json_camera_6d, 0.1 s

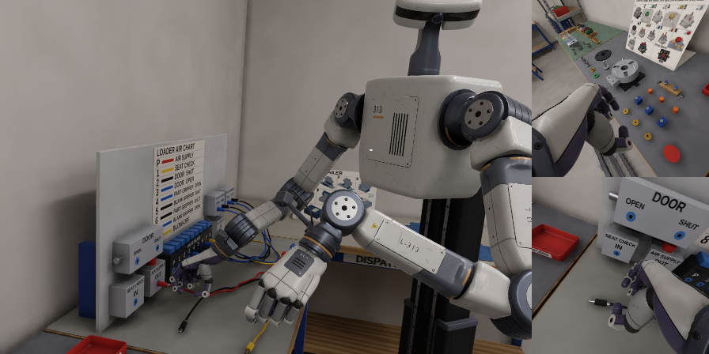R -201 314 1100, -17 97 -18, -96 -12 27, 19, tips 17 24 106, 17 70 108, 6 44 74, -10 40 66, -21 39 60. L -8 235 701, -37 87 33, 51 -10 85, 18, tips 17 -24 106, 17 -70 107, 6 -44 74, -10 -40 66, -22 -39 60. Base. Camera 574, 7 -98 -16
{"right": {"position": [-0.201, 0.314, 1.100], "rotation": [-0.236, -0.218, -0.947, -0.956, -0.123, 0.267], "gripper": 0.019, "thumb": [0.017, 0.024, 0.106], "index": [0.017, 0.070, 0.108], "middle": [0.006, 0.044, 0.074], "ring": [-0.010, 0.040, 0.066], "little": [-0.021, 0.039, 0.060]}, "left": {"position": [-0.008, 0.235, 0.701], "rotation": [-0.774, -0.483, 0.410, 0.515, -0.103, 0.851], "gripper": 0.018, "thumb": [0.017, -0.024, 0.106], "index": [0.017, -0.070, 0.107], "middle": [0.006, -0.044, 0.074], "ring": [-0.010, -0.040, 0.066], "little": [-0.022, -0.039, 0.060]}, "base": [0.000, 0.000, 0.000]}

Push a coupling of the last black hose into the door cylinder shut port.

{"right": {"position": [-0.201, 0.350, 1.089], "rotation": [-0.064, -0.212, -0.975, -0.993, -0.081, 0.083], "gripper": 0.019, "thumb": [0.017, 0.023, 0.106], "index": [0.016, 0.070, 0.108], "middle": [0.006, 0.044, 0.074], "ring": [-0.010, 0.040, 0.066], "little": [-0.021, 0.039, 0.060]}, "left": {"position": [-0.008, 0.236, 0.701], "rotation": [-0.774, -0.482, 0.410, 0.515, -0.104, 0.851], "gripper": 0.019, "thumb": [0.017, -0.023, 0.106], "index": [0.017, -0.070, 0.107], "middle": [0.006, -0.044, 0.074], "ring": [-0.010, -0.040, 0.065], "little": [-0.022, -0.039, 0.060]}, "base": [0.000, 0.000, 0.000]}
